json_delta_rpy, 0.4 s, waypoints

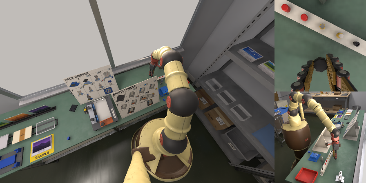R 721 -83 56, 0 0 -100, -71 71 0, 26. Base. Camera 46 181 948, 47 -6 -88, -13 -99 0

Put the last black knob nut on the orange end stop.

{"arm": {"position": {"x": -6.5, "y": 13.7, "z": 68.4}, "rotation": {"roll": 0.0, "pitch": -0.1, "yaw": 5.3}, "grip": 0.13}, "base": {"forward": 0.1, "left": -0.1, "turn_left": 0.0}}
